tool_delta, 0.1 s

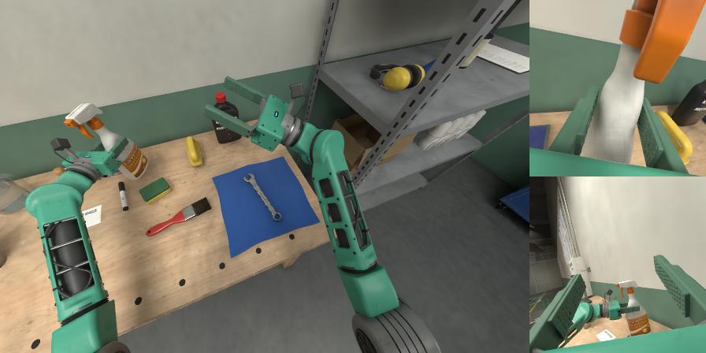R -87 199 329, -90 -39 21, 23 1 97, 92. L -485 410 426, 0 15 99, 100 0 0, 47. Base. Camera 606, 0 82 57, 100 0 0

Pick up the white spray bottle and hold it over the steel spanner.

R478497498505494500500 L516500488500501500490 B500500500
